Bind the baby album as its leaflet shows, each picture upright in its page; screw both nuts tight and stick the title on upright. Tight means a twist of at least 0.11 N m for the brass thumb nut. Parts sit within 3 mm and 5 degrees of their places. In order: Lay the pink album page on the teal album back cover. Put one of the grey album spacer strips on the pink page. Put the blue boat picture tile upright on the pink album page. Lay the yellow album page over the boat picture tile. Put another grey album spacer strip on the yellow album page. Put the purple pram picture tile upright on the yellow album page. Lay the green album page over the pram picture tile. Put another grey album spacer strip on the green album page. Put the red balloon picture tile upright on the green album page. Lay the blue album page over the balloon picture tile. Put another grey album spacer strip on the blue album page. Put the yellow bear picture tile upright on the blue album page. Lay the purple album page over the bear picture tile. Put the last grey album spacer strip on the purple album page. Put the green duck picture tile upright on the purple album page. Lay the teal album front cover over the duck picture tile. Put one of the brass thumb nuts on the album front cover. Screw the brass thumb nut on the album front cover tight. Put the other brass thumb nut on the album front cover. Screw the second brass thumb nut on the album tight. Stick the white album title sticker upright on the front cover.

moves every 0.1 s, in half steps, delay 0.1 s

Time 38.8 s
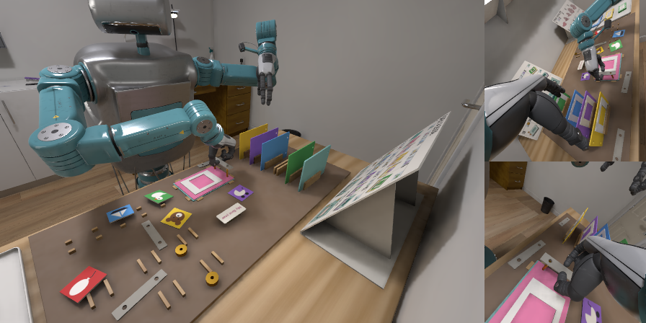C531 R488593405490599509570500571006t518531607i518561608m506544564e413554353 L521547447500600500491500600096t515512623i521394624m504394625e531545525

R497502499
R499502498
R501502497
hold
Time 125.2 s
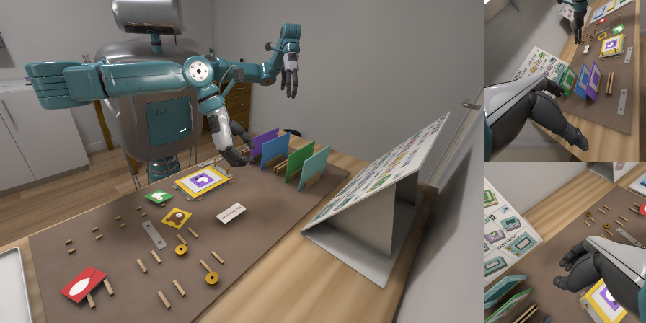C531 R508566377569565533484558420023t515527625i521566625m504566625e408526370 L547548472500600500491500600096t515512623i521394624m504394625e534545549

R541516528500464481500
R552518534499454472500
R559514534497448464500
R560510531490446457500
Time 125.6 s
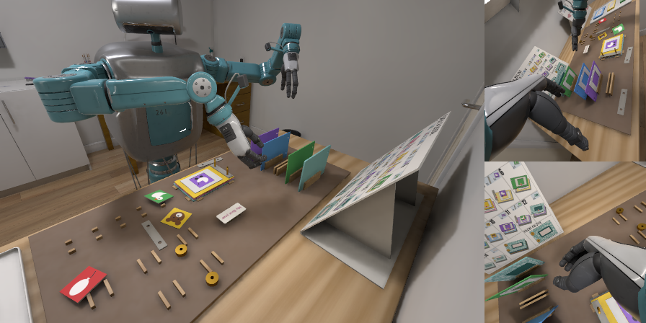C531 R518569384565554553516558420023t515527625i521566625m504566625e410532370 L547548472500600500491500600096t515512623i521394624m504394625e534545549

R554506525483452450500
R546504516478460446500
R538502504475470445500
R530502495474480448500
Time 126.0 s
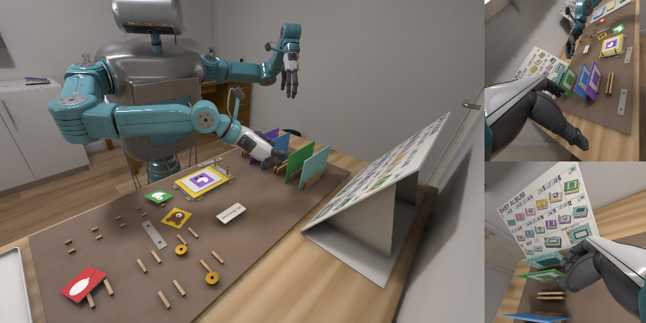C531 R529569390562540568559533427023t515527625i521566625m504566625e411544371 L547548472500600500491500600096t515512623i521394624m504394625e534545549

R520504490475488457500
R511504488479494466500
R507502489485498476500
R503502493493500488500
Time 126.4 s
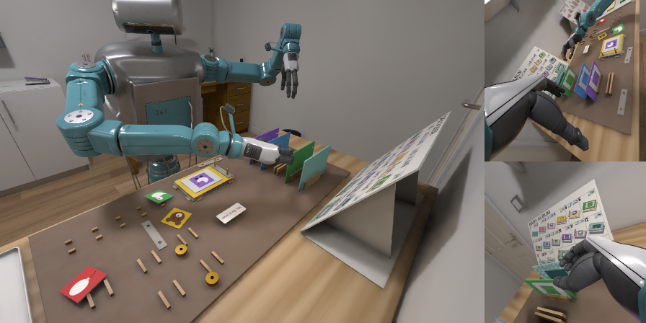C531 R533570388566532568571502429023t515527625i521566625m504566625e411553372 L547548472500600500491500600096t515512623i521394624m504394625e534545549

hold
hold
R500518500
R500536500
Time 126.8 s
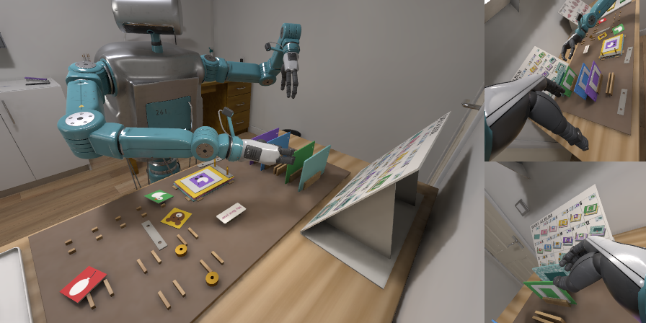C531 R533570388568531567571498429023t515527625i521566625m504566625e411555373 L547548472500600500491500600096t515512623i521394624m504394625e534545549

R500542500
R500536500
R500524500
hold
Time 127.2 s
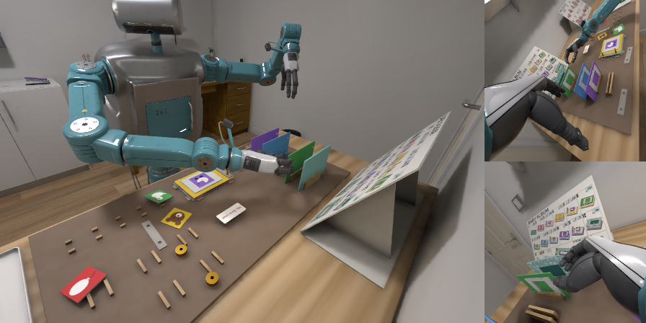C531 R533578388567531567571498429023t515527625i521566625m504566625e411558374 L547548472500600500491500600096t515512623i521394624m504394625e534545549

hold
hold
R515508517499500498500
R529514531498500497500
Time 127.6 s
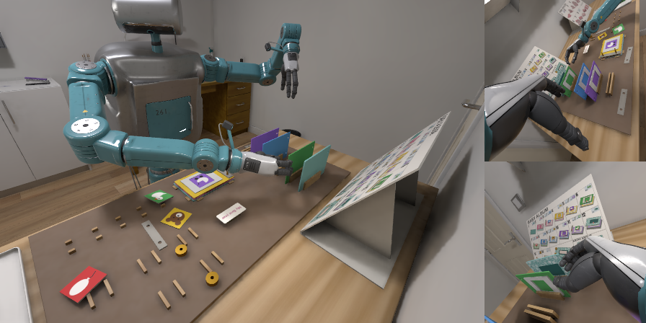C531 R533578388568531567571498429023t515527625i521566625m504566625e412559374 L547548472500600500491500600096t515512623i521394624m504394625e534545549

R536516534
R531512528
R518508517
hold
